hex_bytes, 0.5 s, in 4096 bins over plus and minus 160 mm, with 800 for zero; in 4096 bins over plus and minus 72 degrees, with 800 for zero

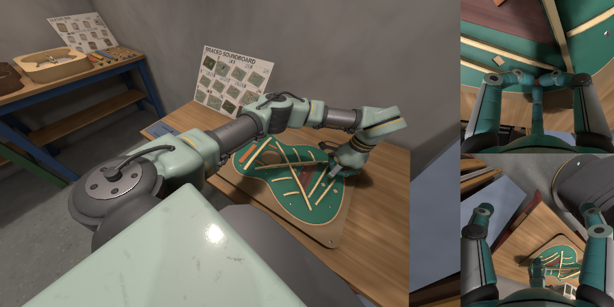R 428 308 -72, 0 100 0, -91 0 42, 142, tips 0 -82 147, 71 41 147, -71 41 147. L 390 494 318, 0 100 0, -14 0 99, 10, tips 0 12 133, 12 -6 134, -12 -6 134. Base. Head 45 50. Camera 527, 0 77 64, 100 0 0

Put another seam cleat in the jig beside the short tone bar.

800800800800800800000800800800800800800800800800802804840800800800FFF800800800800800800800800800800800800800800
